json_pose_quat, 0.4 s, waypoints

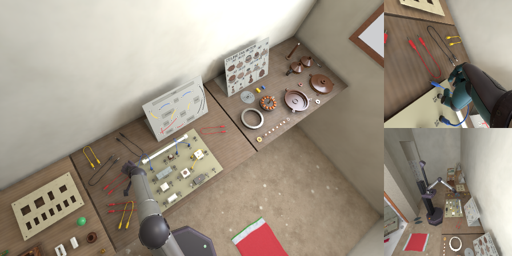R 661 157 83, 4 -22 -97, 69 71 -13, 10, tips 18 30 106, 18 65 108, 7 44 74, -10 40 66, -21 39 60. Base. Camera 355 14 1323, 35 -20 -91, -31 -95 9
{"arm": {"position": [0.661, 0.157, 0.083], "rotation": [0.060, 0.370, 0.922, -0.095], "gripper": 0.010, "thumb": [0.018, 0.030, 0.106], "index": [0.018, 0.065, 0.108], "middle": [0.007, 0.044, 0.074], "ring": [-0.010, 0.040, 0.066], "little": [-0.021, 0.039, 0.060]}, "base": [0.000, 0.000, 0.000]}

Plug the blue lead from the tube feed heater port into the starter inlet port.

{"arm": {"position": [0.665, 0.163, 0.027], "rotation": [-0.096, 0.430, 0.897, -0.044], "thumb": [0.017, 0.030, 0.107], "middle": [0.007, 0.044, 0.073]}}
